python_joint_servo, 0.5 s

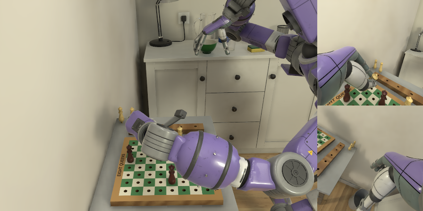R joints 132 49 -49 129 -97 115 -109, 438 -158 249, 0 0 -100, 100 0 0, 96, tips 15 -12 123, 21 106 124, 4 106 125, -13 107 122. L joints 93 46 -30 69 114 -71 -12, 632 215 135, -13 -74 -66, -85 42 -31, 1, tips 15 -34 125, 16 -57 125, 6 -44 66, -10 -42 58. Torso joints 255. Base. Camera 500 913 581, 13 -87 -47, -99 -12 -4
right.servo_j([2.297, 0.850, -0.846, 2.254, -1.689, 2.009, -1.896])
right.gripper.move(0.096)
right.move_thumb(0.015, -0.012, 0.123)
right.move_index(0.021, 0.106, 0.124)
right.move_middle(0.004, 0.106, 0.125)
right.move_ring(-0.013, 0.107, 0.122)
left.servo_j([1.618, 0.803, -0.521, 1.206, 1.983, -1.240, -0.214])
left.gripper.move(0.001)
left.move_thumb(0.015, -0.034, 0.125)
left.move_index(0.016, -0.057, 0.125)
left.move_middle(0.006, -0.044, 0.066)
left.move_ring(-0.010, -0.042, 0.058)
torso.move(0.255)
base.move(0.000, 0.000, 0.000)

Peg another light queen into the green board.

left.servo_j([1.597, 0.845, -0.474, 1.044, 2.034, -1.233, -0.018])
left.gripper.move(0.000)
left.move_thumb(0.016, -0.040, 0.123)
left.move_index(0.017, -0.052, 0.124)
left.move_ring(-0.010, -0.041, 0.059)
